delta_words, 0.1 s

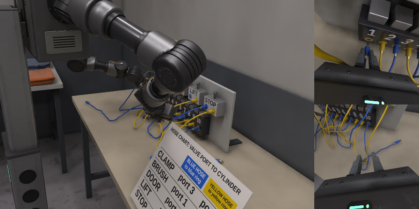R 55 493 1071, 35 71 61, 87 0 -50, 30. L 5 619 1628, 56 79 26, 42 0 -91, 13. Base. Camera 687, 1 37 93, 100 -3 0

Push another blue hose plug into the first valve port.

R right 0 L right 5 away 2 tipaway 0 close 13 B500500500
